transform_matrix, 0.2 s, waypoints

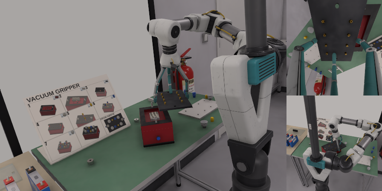R 392 -55 177, 18 -14 -97, 92 37 12, 105, tips 0 -73 205, 70 50 202, -15 9 200. Base. Camera -275 650 517, 74 -59 -33, -66 -74 -13
matrix: -0.341 0.923 0.178 0.392 0.920 0.367 -0.136 -0.055 -0.191 0.118 -0.974 0.177; gripper: 0.105; thumb: 0.000 -0.073 0.205; index: 0.070 0.050 0.202; middle: -0.015 0.009 0.200
base: 0.000 0.000 0.000

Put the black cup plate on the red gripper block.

matrix: -0.350 0.921 0.172 0.388 0.919 0.373 -0.126 -0.051 -0.181 0.114 -0.977 0.161; gripper: 0.090; thumb: 0.000 -0.055 0.207; index: 0.053 0.030 0.207; middle: -0.015 0.009 0.199
